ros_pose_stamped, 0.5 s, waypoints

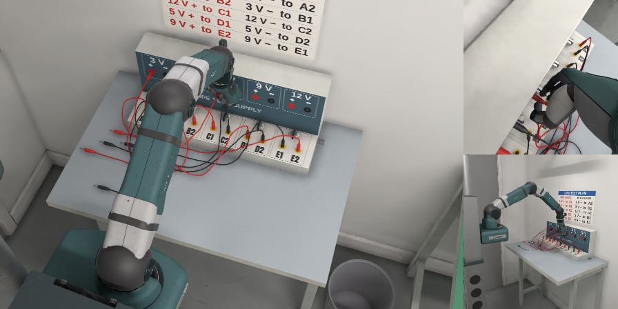R 717 65 144, 17 61 -78, 5 -79 -61, 7, tips 17 31 107, 18 63 107, 7 43 72. Base. Camera -316 -374 1517, 52 20 -83, 36 -93 0
pose: {position: {x: 0.7172, y: 0.0650, z: 0.1441}, orientation: {x: -0.942, y: 0.005, z: -0.089, w: 0.323}}
gripper: {position: 0.0071}
thumb: {thumb_x: 0.0175, thumb_y: 0.0307, thumb_z: 0.1068}
index: {index_x: 0.0179, index_y: 0.0626, index_z: 0.1074}
middle: {middle_x: 0.0066, middle_y: 0.0431, middle_z: 0.0724}
base: {forward: 0.0000, left: 0.0000, turn_left: 0.000}

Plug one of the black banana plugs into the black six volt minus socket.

pose: {position: {x: 0.7101, y: 0.0645, z: 0.1452}, orientation: {x: -0.942, y: 0.005, z: -0.089, w: 0.323}}
gripper: {position: 0.0123}
thumb: {thumb_x: 0.0172, thumb_y: 0.0271, thumb_z: 0.1068}
index: {index_x: 0.0169, index_y: 0.0666, index_z: 0.1074}
middle: {middle_x: 0.0066, middle_y: 0.0435, middle_z: 0.0736}
base: {forward: -0.0002, left: 0.0000, turn_left: 0.000}
